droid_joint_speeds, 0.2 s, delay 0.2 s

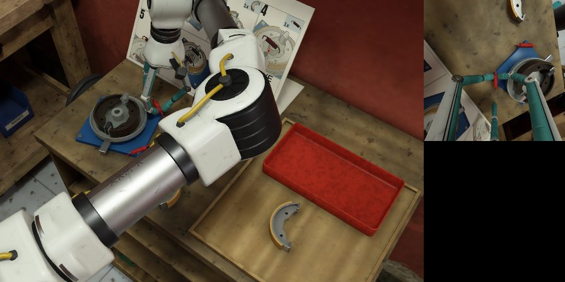R joints 111 29 -114 75 -65 80 105, 606 -89 36, -14 8 -99, -41 90 13, 57, tips 0 -8 197, 10 9 198, -72 42 200. Torso joints 255. Base. Camera 43 -523 858, 52 28 -81, 47 -88 0

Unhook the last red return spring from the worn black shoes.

[-0.02, 0.01, 0.01, -0.01, 0.01, -0.02, 0.00, 0.76, 0.000, 0.000, 0.000, 0.000, 0.000, 0.000, 0.000, 0.000, 0.000, 0.000, 0.000, 0.000, 0.00]
